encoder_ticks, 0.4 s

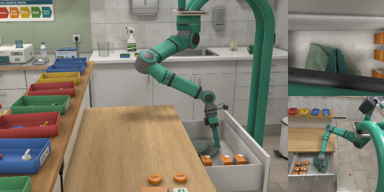R joints -41 82 -124 119 -125 52 3, -27 453 715, -21 16 -96, 18 98 13, 4. Camera 502 2066 1507, -7 -95 -29, -100 8 -1
1577,2981,631,3405,629,2638,2085,4

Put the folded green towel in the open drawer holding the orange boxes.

1653,2998,632,3525,462,2659,2124,0
